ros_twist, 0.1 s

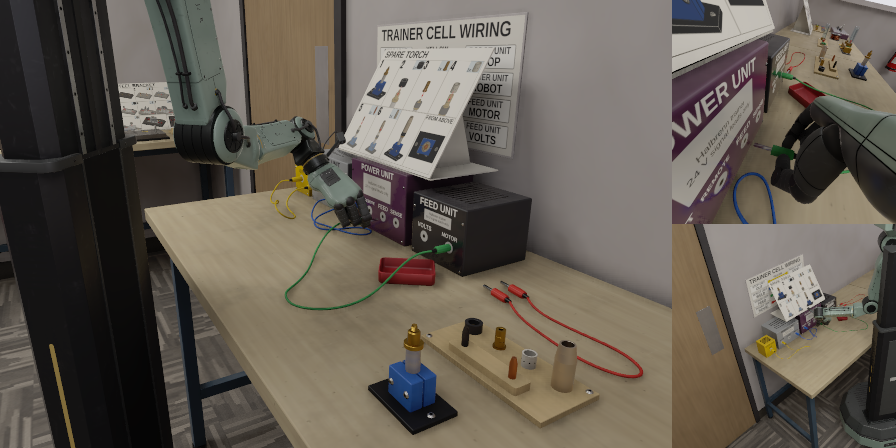R 347 358 39, 33 23 -91, 52 -85 -3, 2, tips 23 41 129, 24 70 131, 8 54 76, -13 52 67. Base. Camera 424 -795 430, -11 94 -32, 99 11 -1

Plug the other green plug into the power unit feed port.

twist: {linear: {x: 0.004, y: 0.001, z: 0.001}, angular: {x: 0.05, y: 0.00, z: 0.04}}
gripper: {position: 0.000}
thumb: {thumb_x: 0.000, thumb_y: 0.000, thumb_z: 0.000}
index: {index_x: 0.000, index_y: 0.000, index_z: 0.000}
middle: {middle_x: 0.000, middle_y: 0.000, middle_z: 0.000}
ring: {ring_x: 0.000, ring_y: 0.000, ring_z: 0.000}
cmd_vel: {linear: {x: 0.000, y: 0.000}, angular: {z: 0.00}}
